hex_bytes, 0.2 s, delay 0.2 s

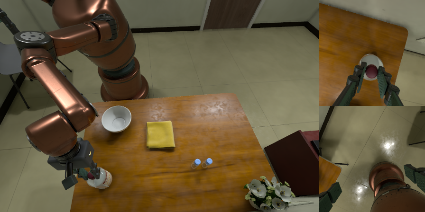R -615 349 608, 0 100 0, -77 0 63, 138. L -236 582 84, 2 98 -19, -99 0 -10, 28. Camera 739, 1 84 54, 100 -1 0

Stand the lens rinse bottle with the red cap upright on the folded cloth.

8008008008008008000008227D06AE800800800FFF
